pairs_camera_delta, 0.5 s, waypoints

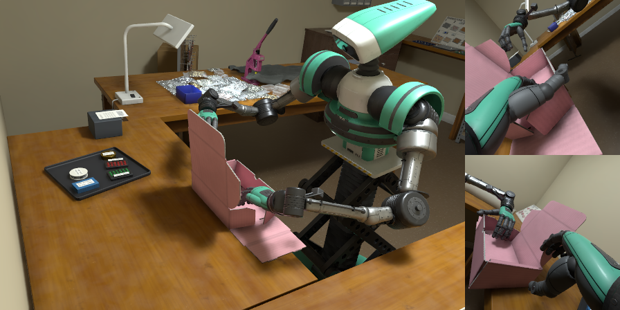R -73 -35 1328, -3 98 -19, 7 -19 -98, 64, tips 15 8 124, 21 87 125, 4 86 126, -13 87 122, -28 90 109. L 77 172 1179, -21 68 70, 45 70 -55, 13, tips 94 -66 74, 21 -94 126, 10 -96 123, -12 -96 121, -33 -90 109. Base. Camera 1525, 8 -89 -46

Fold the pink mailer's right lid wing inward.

R: position x=+0 y=-1 z=+0 rotation rx=-0.5 ry=+0.0 rz=+0.0 grip=+24 thumb thumb_x=+0 thumb_y=-12 thumb_z=+0 index index_x=+0 index_y=+11 index_z=+0 middle middle_x=+0 middle_y=+12 middle_z=+0 ring ring_x=+0 ring_y=+11 ring_z=+0 little little_x=-1 little_y=+8 little_z=-3 | L: position x=+1 y=+1 z=+1 rotation rx=+0.1 ry=-0.2 rz=-0.3 grip=-7 thumb thumb_x=-4 thumb_y=-6 thumb_z=+0 index index_x=-1 index_y=+1 index_z=+0 middle middle_x=+1 middle_y=+0 middle_z=+0 ring ring_x=+0 ring_y=+0 ring_z=+0 little little_x=+0 little_y=-1 little_z=+0 | base forward=+0 left=+0 turn_left=+0.0
